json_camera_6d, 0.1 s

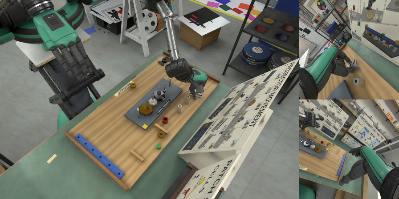R -207 -109 587, -1 61 79, 71 56 -42, 96, tips 15 -12 123, 21 106 124, 4 106 125, -13 107 122, -28 104 102. L 200 -34 901, 5 58 81, -83 47 -28, 1, tips 15 -34 124, 17 -56 126, 6 -44 70, -10 -40 61, -21 -40 55. Base. Camera 724, 1 -61 -79
{"right": {"position": [-0.207, -0.109, 0.587], "rotation": [0.702, -0.557, 0.444, 0.712, 0.559, -0.424], "gripper": 0.096, "thumb": [0.015, -0.012, 0.123], "index": [0.021, 0.106, 0.124], "middle": [0.004, 0.106, 0.125], "ring": [-0.013, 0.107, 0.122], "little": [-0.028, 0.104, 0.102]}, "left": {"position": [0.200, -0.034, 0.901], "rotation": [0.549, 0.662, -0.510, -0.834, 0.474, -0.283], "gripper": 0.001, "thumb": [0.015, -0.034, 0.124], "index": [0.017, -0.056, 0.126], "middle": [0.006, -0.044, 0.070], "ring": [-0.010, -0.040, 0.061], "little": [-0.021, -0.040, 0.055]}, "base": [0.000, 0.000, 0.000]}

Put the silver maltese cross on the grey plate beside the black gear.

{"right": {"position": [-0.207, -0.109, 0.587], "rotation": [0.702, -0.557, 0.444, 0.712, 0.559, -0.425], "gripper": 0.096, "thumb": [0.015, -0.012, 0.123], "index": [0.021, 0.106, 0.124], "middle": [0.004, 0.106, 0.125], "ring": [-0.013, 0.107, 0.122], "little": [-0.028, 0.104, 0.102]}, "left": {"position": [0.200, -0.034, 0.901], "rotation": [0.549, 0.661, -0.510, -0.834, 0.474, -0.283], "gripper": 0.000, "thumb": [0.016, -0.043, 0.122], "index": [0.018, -0.047, 0.123], "middle": [0.006, -0.044, 0.068], "ring": [-0.010, -0.040, 0.059], "little": [-0.021, -0.040, 0.054]}, "base": [0.000, 0.000, 0.000]}
